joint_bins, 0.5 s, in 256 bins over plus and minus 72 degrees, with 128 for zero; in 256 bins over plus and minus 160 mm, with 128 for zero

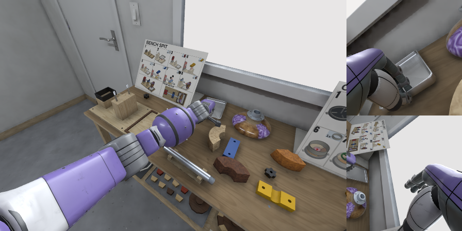R joints 90 64 -18 104 82 -83 -18, 530 -333 396, 42 -9 -90, 71 65 26, 96, tips 15 -12 123, 21 106 124, 4 106 125, -13 107 122. L joints 77 5 -49 51 6 -36 39, 736 10 18, 37 -7 -93, -91 18 -37, 0, tips 15 -41 123, 23 -54 125, 7 -54 125, -10 -40 61. Torso joints 429. Base. Head 17 42. Camera 167 24 499, 72 22 -66, 29 -96 0

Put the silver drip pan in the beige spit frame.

128 128 128 128 128 128 128 255 128 128 128 128 128 128 128 128 128 128 128 128 128 129 128 131 129 125 127 0 128 128 129 128 128 128 128 128 128 128 127 125 128 128 128 128 128 128
